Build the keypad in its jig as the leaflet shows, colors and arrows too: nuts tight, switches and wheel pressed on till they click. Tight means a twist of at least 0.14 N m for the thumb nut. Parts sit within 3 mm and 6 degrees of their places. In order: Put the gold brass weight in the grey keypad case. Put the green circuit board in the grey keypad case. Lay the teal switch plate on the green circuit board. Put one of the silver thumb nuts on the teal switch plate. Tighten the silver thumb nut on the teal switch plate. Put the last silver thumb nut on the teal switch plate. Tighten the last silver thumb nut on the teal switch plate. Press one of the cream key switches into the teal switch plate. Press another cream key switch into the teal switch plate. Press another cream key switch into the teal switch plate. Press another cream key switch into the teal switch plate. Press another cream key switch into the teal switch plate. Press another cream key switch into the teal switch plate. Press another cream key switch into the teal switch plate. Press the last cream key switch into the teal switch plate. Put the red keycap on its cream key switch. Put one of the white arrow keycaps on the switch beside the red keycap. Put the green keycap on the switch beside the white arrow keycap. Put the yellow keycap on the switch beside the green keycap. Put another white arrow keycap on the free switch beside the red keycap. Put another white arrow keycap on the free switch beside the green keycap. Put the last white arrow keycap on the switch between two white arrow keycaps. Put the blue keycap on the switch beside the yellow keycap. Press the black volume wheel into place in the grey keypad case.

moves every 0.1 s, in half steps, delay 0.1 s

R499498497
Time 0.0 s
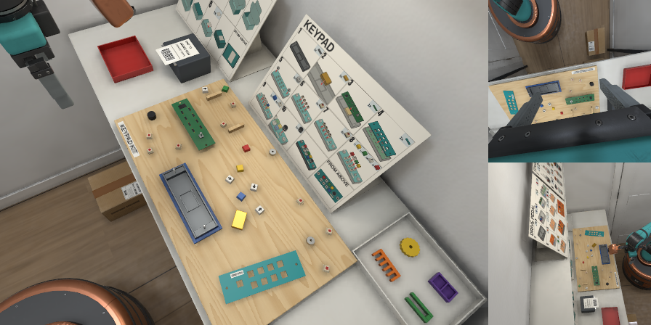C561 R425598342500600500446500584110

R513496499502500489500
R531496503506500475500
R552492507508500462500
R564488511510500454500
R558486512510500460500
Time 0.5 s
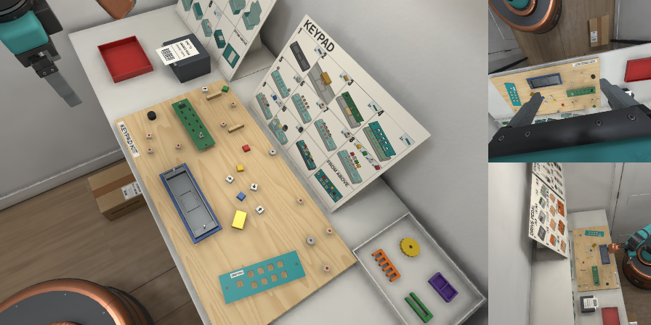C561 R431597343515599503447505584110

hold
hold
hold
hold
hold
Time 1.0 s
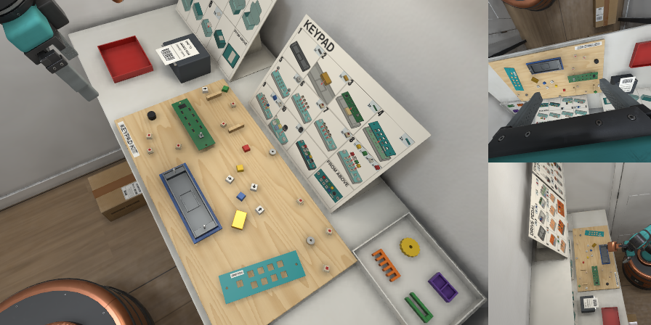C561 R436596344526596506447509585110

hold
hold
R498496495
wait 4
E504510
E514534
E529568
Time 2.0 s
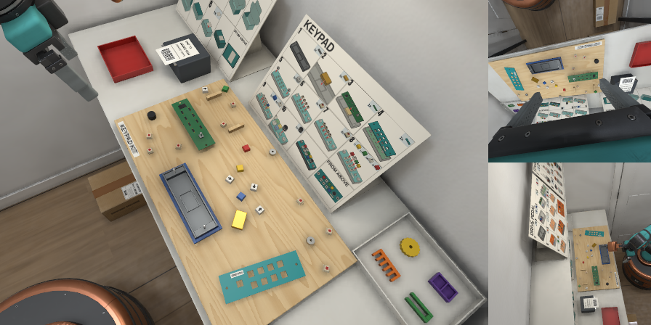C561 R436596344526596506447509585110

E543601
E552623
E555628
E550617
E538589
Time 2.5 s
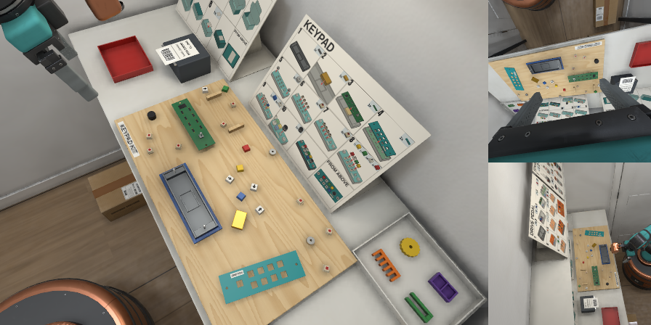C561 R436596344526596506447509585110

E523553
hold
hold
hold
hold
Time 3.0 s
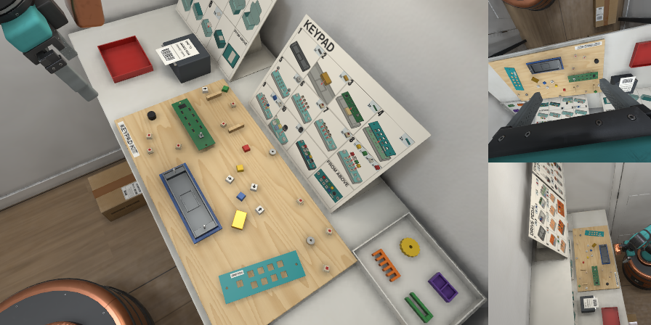C561 R436596344526596506447509585110

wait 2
R515506488499502502460
R534516476500504504460
R562532461501512510460
R585544449503518511477
R602554442504526512500
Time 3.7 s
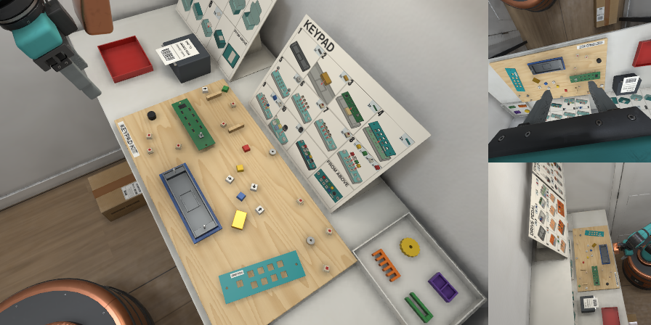C561 R442599341523597505450507586057

R610558440505530512500
R612560437502532513500
R614564437503534512500
R613566437503534512500
R614570436502536511500
